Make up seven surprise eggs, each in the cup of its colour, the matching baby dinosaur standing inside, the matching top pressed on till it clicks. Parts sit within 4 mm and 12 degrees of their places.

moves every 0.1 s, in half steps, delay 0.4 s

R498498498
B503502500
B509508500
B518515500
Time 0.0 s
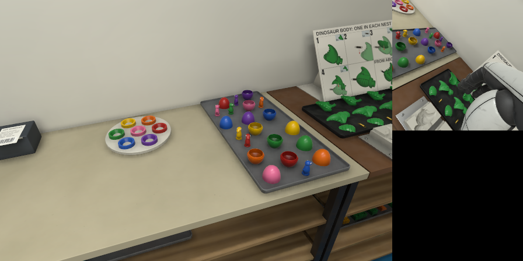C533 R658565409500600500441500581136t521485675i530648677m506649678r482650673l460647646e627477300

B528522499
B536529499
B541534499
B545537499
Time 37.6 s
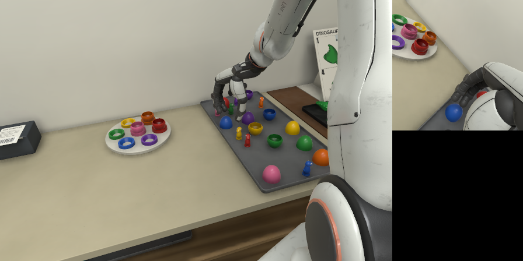C533 R522608441499600500442499581058t521526676i534606678m509606678r486557594l470555584e539482334

R513504496
hold
hold
R498516500
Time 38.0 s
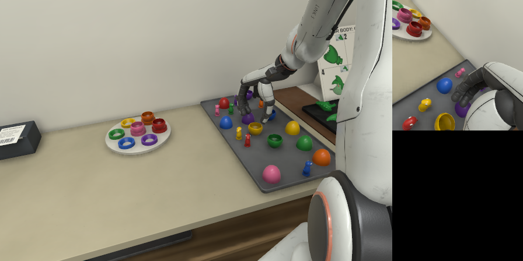C533 R541612440499600500442500581058t521526676i534606678m509606678r486557594l470555584e547484335

R496532501
R496542501
R498538500
R500528498
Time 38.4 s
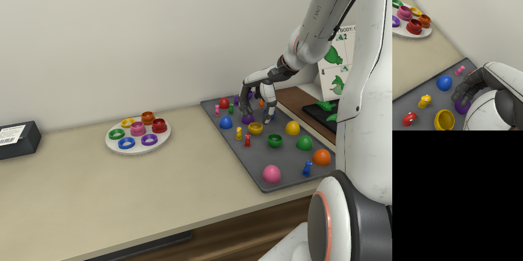C533 R542612440500600500442500581058t521526676i534606678m509606678r486557594l470555584e547484336

R501516496
R500506498
hold
R500498498
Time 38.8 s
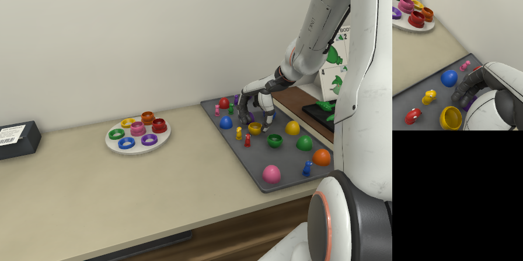C533 R541621440500600499442501581058t521526676i534606678m509606678r486557594l470555584e548487340

hold
Rt500503500i500497500m500497500
Rt500505500i500495500m500495500
Ri500495500m500495500
Rt500504500i500495500m500495500
Rt500504500i500495500m500495500
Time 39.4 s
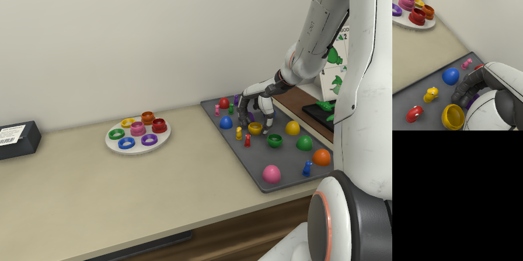C533 R541622440500600500442500581058t521526676i534606678m509606678r486557594l470555584e548488341

Ri500495500m500495500
Rt500499500i500499500m500495500
Rt500503499i500499499m500500499
Rt501508499i499497499m500499499r500501497l500501498
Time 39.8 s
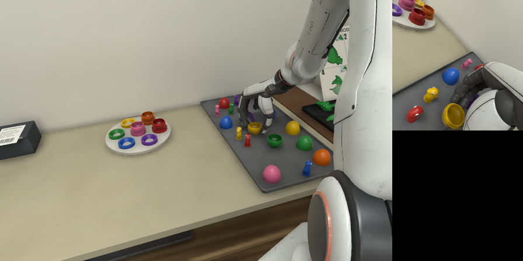C533 R541622440500600500442500581048t521531676i534600678m509600678r486557594l470555584e548488341

Rt501512498i499495499m500498499r500500496l501500496
Rt501510498m500496499r500500496l501501496
Ri500494499m500495499r500500496l501501496
R498496498r500500496l501501497
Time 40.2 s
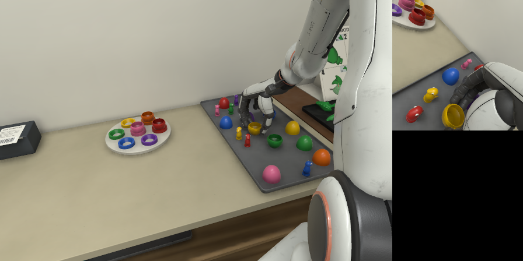C533 R541622440500600500442500581044t521531677i534597678m509597678r486557594l470555584e548488341

R498490498t500509499r500501496l500501497
R498478498r500501496l500501497
R492458500500504500500
R479440502500510500500r499501496l500501497
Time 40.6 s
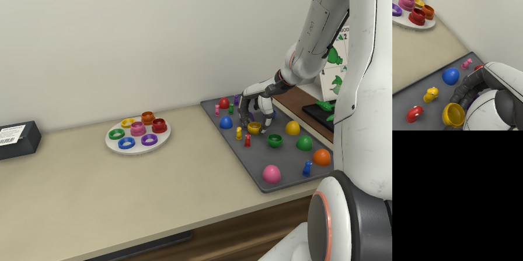C533 R541622440500600500442500581042t522534676i534598678m509597678r486557588l470557579e548488341

R450438507500516500500
R427448510500518500500
R446470508r500502498l500501498
R481488502500502498500
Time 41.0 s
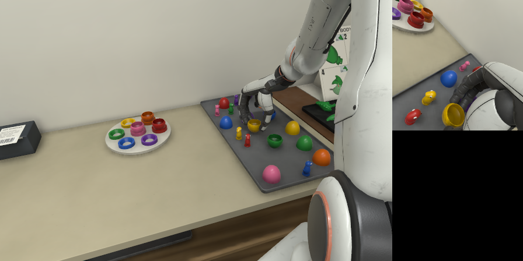C533 R540618440500600500443500582042t521534677i534597678m509597678r486558584l470558576e547486339

hold
hold
hold
hold
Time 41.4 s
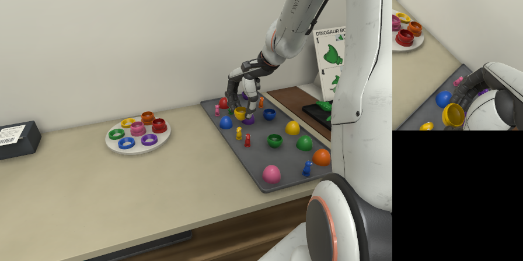C533 R529607442500600499452500588042t521534677i534597678m509597678r486559580l469559573e541481333

R500500498
hold
R500500498
hold
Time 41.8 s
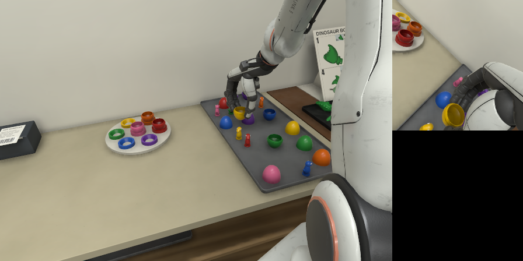C533 R529607442500600500452501588042t521534677i534597678m509597678r486560580l469560572e541481333

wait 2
R469494504500508500500
R435490512500514500500
R413490516502516500500
R407492519502518500500
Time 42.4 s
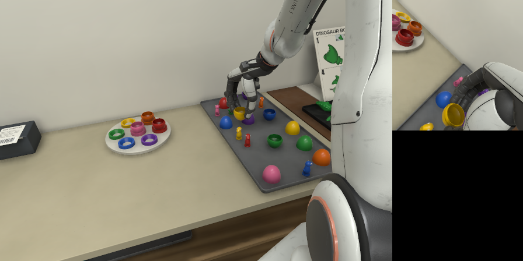C533 R529608442500600500452501588042t521534677i534597678m509597678r486560580l469560572e541482333

R411496516502516500500
R424498512502514498500
R431498511500514500500
R431496511502514500500
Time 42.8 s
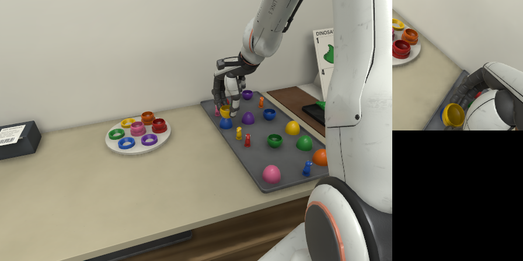C533 R515606445500600499462501592042t521534677i534597678m509597678r486560580l469560572e536481333

R435496512502512500500
R435496510502512500500
R431496511500514500500t502510498i499495499r499501500
R424494512500516500500
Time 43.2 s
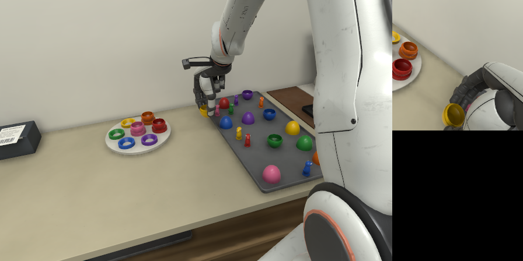C533 R498607448500600499472501596042t521534677i534597678m509597678r486560580l469560572e528483334

R418496515502518500500
R410496515502518500500
R401496516502520500500
R401498518502520500500
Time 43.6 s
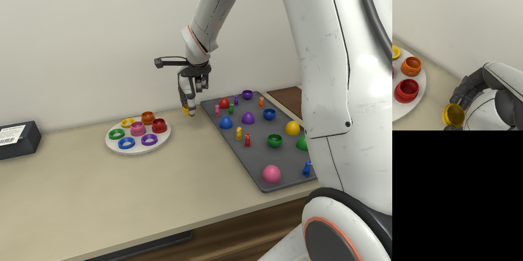C533 R483606451500600499482501598042t522534677i534597678m509597678r485561580l469560572e521485336

R403500518502518500500
R401500518502518500500
R399500517502520500500
R402504520502520500500
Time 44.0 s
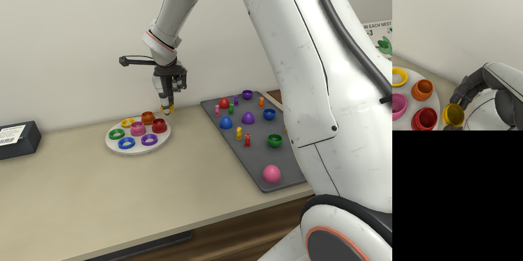C533 R462606454500600499497501600042t522534677i534597678m509597678r485561580l469560572e511491340

R406514521502518500500
R422536515500518500500
R437552510502516500500t500509498
R466556506502508500500
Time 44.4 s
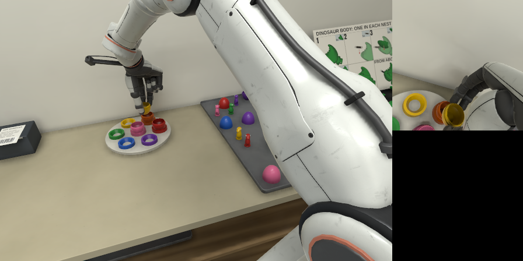C533 R440606458500600499512501599042t522534677i534597678m509597678r485561580l469560572e498503345

R491544502502502500500
R502524500
R502510500502500502500
R502502500
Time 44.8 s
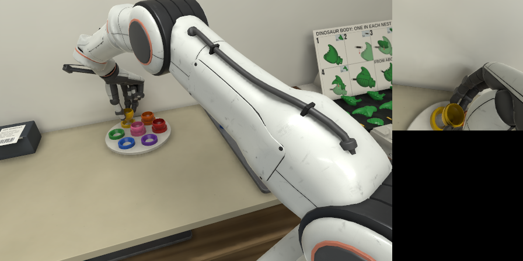C533 R424615461501600499525501597042t522534676i534597678m509597678r485561580l469560572e485523350

hold
hold
R502500498t500507499i500497499m500498499
R502498498t500502500i500499500m500499500
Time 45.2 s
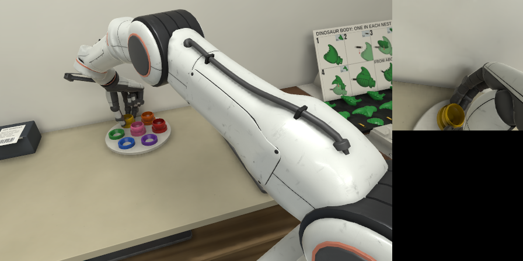C533 R424620462500600500525500597042t521533676i534597678m509596678r485561580l469560572e483528351

Rt500499500i500501500m500501500
Rt500499500i500502500m500501500
R500494498t500498500i500502500m500502500
R502488498t500498500i500503500m500503500
R512468500500506502500t500494500i500507500m500508500r500499502l500499502
R529454506501512504500t500496500r500500505l501496504
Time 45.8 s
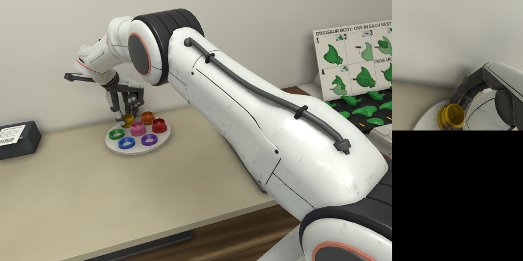C533 R424620462500600500525500597045t521532677i534598678m509597678r485561580l469560572e483528351

R562458518503520507500r500498505l501498506
R592472530502526509500r500497509l502497505
R603484536504530511500l501499507
R603490536504530511500r500499507
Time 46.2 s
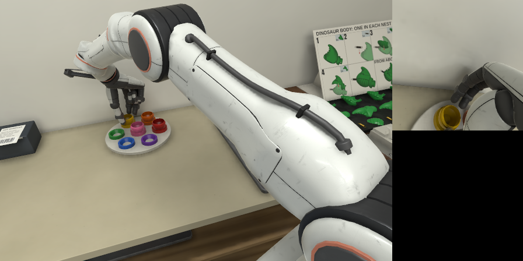C533 R425616462499600500528500596055t521528677i534604678m509604678r485560581l468559573e484526351

R603494534504530509500r500500503l500501504
R605498535507530507500r500500502l501500502
R605498536509530508500
R605498536507532507500
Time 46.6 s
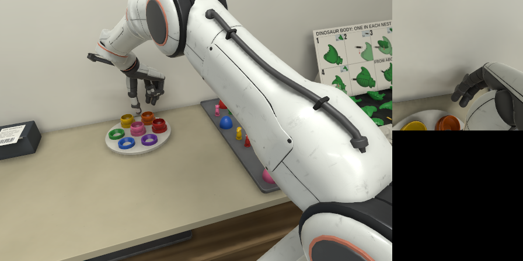C533 R444611469491600504547501588058t521527677i534606678m509606678r486557591l470555582e491517352

R608500533507532507500
R606500531509530506500
R602498530509530506500
R596500531509530506500
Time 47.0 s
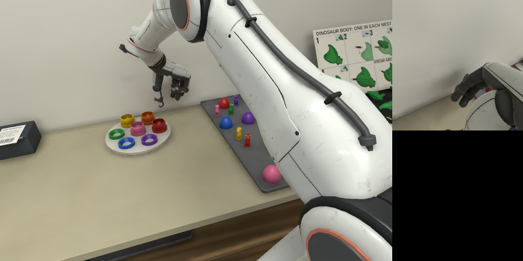C533 R466610478486598511566501575058t521527677i534606678m509606678r486557594l470555584e500513355

R602500532508522502500
R602500532504512501500
R602500532502506500500
R602502532
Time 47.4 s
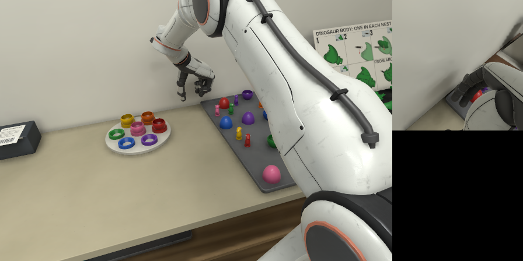C533 R489611486483596521581502558058t521527677i534606678m509606678r486557594l470555584e508513358

R601500534
R601496536
R601498534
R601500534
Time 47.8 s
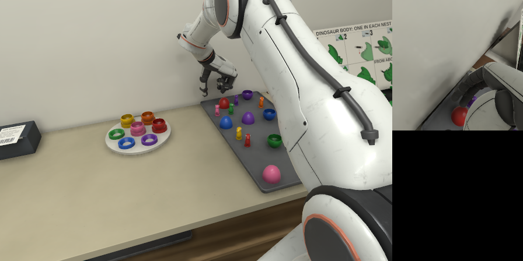C533 R511611493484596524586502551058t521527677i534606678m509606678r486557594l470555584e517515362

R594504530
R579504525
R544500513
hold
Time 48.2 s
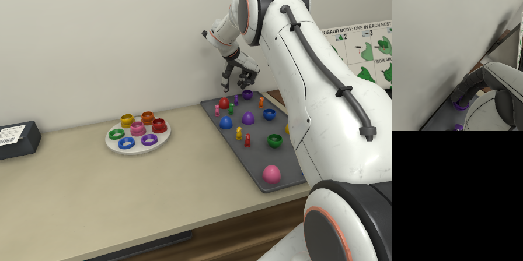C533 R533612502484596524586502551058t521527677i534606678m509606678r486557594l470555584e526520366

hold
hold
hold
hold
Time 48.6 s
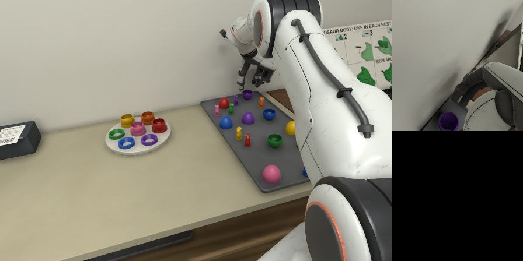C533 R547613507484596524586502551058t521527677i534606678m509606678r486557594l470555584e534527370

hold
R498496500
hold
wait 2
R500514498
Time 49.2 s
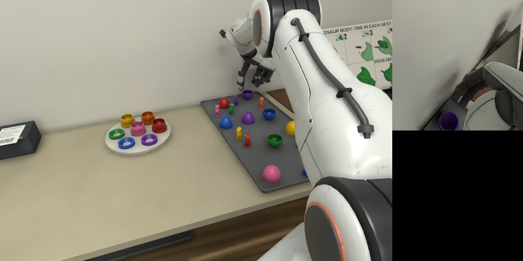C533 R547613506485596525586501551058t521527677i534606678m509606678r486557594l470555584e534527370

R500530500
R500538502
R500532502
R500524498
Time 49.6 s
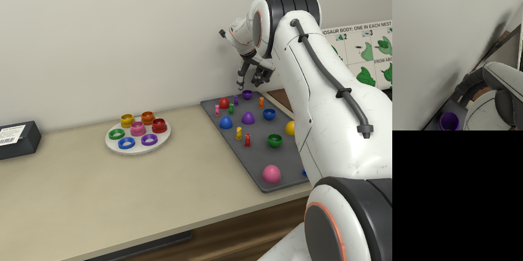C533 R547613507485596525586501551058t521527677i534606678m509606678r486557594l470555584e534527370

R500516498
R500506498
hold
hold
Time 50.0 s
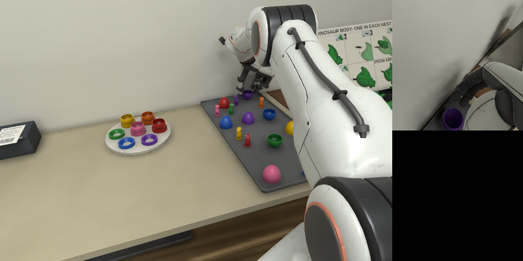C533 R547620508485596524586501551058t521527677i534606678m509606678r486557594l470555584e534532371

hold
Rt500503500i500497500m500497500
Rt500505500i500495500m500495500
Rt500505500m500495500
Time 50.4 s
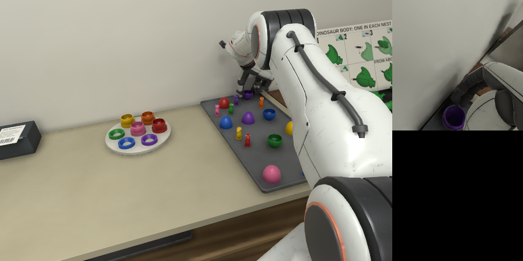C533 R547623508485596524586501551058t521527677i534606678m509606678r486557594l470555584e534533372

Rt500504500i500495500m500495500
Rt500504500i500495500m500495500
Rt500504500i500495500m500495500
Rt500499500i500495500m500499500
Rt500503499i499499499m500499499
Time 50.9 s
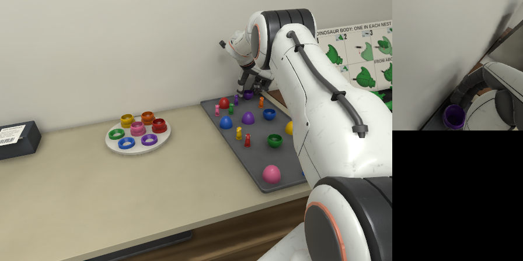C533 R547623508485596525586501551049t521531677i534602678m509602678r486557594l470555584e534533372

Rt501508498i499499499m500498499r500501497l500501497
Rt501512498i499498499m500496499r500500496l501500496
Ri499496500r500500496l501501496
Rt500509499r500500496l501501496
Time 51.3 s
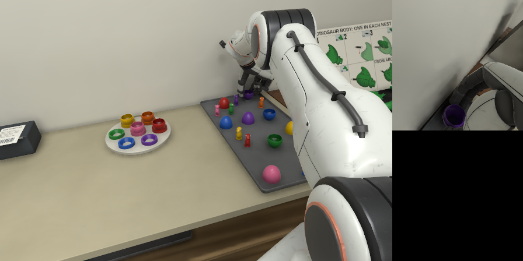C533 R547623508485596525586501551044t521532677i534597678m509598678r486557594l470555584e534533372

Rt500508499i499494499m500495498r500501496
R498488498r500501496l500501497
R498478498r500501496l500501497
R495456495
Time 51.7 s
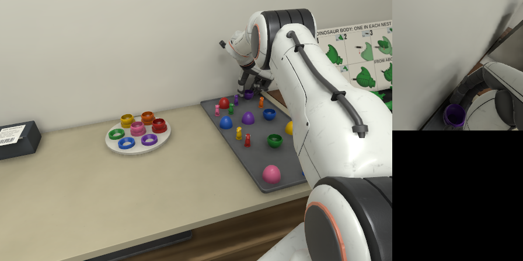C533 R547623508485596525586501551042t522535676i534598678m509598678r486557590l470556581e534533372

R486442487i500496499r500501496l500501497
R461436470500502500500
R443444456
R457466467m500496499r499502498l500501499
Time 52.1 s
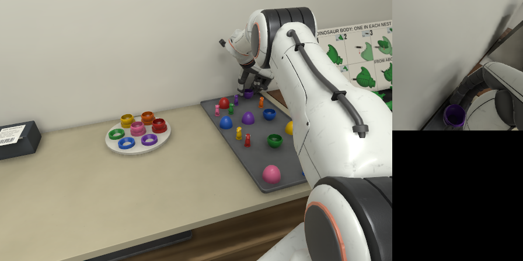C533 R547621508485596525586501551042t521534677i533597678m509597677r486558585l470558576e533532371

hold
hold
hold
R472492476
